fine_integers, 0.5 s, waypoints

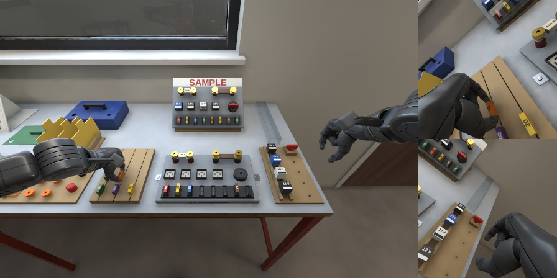R 427 -326 162, 0 0 -100, 100 -1 0, 20, tips 15 23 124, 15 71 126, 6 44 74, -10 41 66, -22 39 59. L 438 291 44, 0 0 -100, -100 0 0, 12, tips 15 -27 124, 15 -65 125, 6 -43 67, -10 -40 60, -21 -40 54. Base. Head 0 40. Camera 102 0 512, 73 0 -68, 0 -100 0
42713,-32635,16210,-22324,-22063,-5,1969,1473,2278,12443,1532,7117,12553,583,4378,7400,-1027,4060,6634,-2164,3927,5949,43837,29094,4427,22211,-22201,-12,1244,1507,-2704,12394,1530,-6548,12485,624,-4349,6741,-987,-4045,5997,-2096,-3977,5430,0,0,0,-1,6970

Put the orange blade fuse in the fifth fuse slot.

42676,-32617,16236,-22323,-22063,-10,2011,1406,2222,12437,1568,7082,12553,571,4384,7417,-1029,4064,6651,-2103,3933,5902,43087,23159,8899,22211,-22215,-22,36,1695,-4654,11792,1828,-4785,11930,628,-4451,6292,-985,-4154,5717,-2120,-4092,5127,-12,-8,-5,-7,6962
